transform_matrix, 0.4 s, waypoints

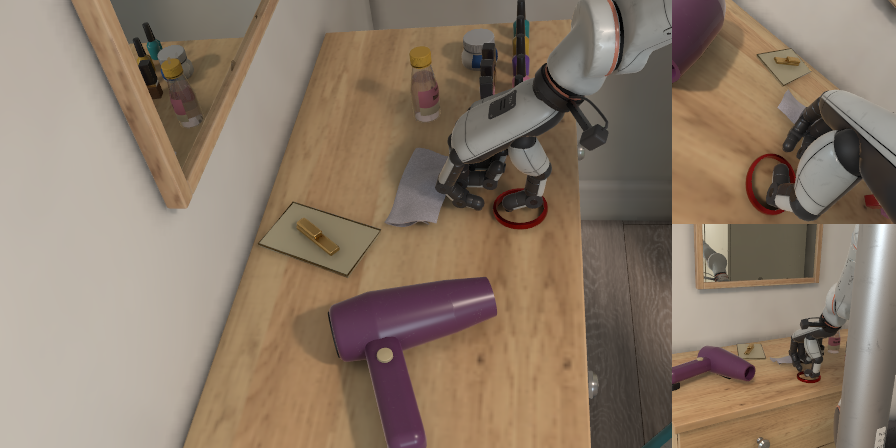R 512 -178 898, 0 0 -100, 100 -2 0, 10, tips 25 45 154, 25 89 156, 9 62 105, -14 57 94, -30 55 85. Camera 456 592 1664, 25 -67 -70, -97 -18 -17
matrix: 0.024 1.000 0.002 0.512 1.000 -0.024 -0.005 -0.178 -0.005 0.002 -1.000 0.898; gripper: 0.010; thumb: 0.025 0.045 0.154; index: 0.025 0.089 0.156; middle: 0.009 0.062 0.105; ring: -0.014 0.057 0.094; little: -0.030 0.055 0.085

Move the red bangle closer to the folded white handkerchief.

matrix: 0.024 1.000 0.002 0.512 1.000 -0.024 -0.005 -0.178 -0.005 0.002 -1.000 0.895; gripper: 0.009; thumb: 0.025 0.044 0.155
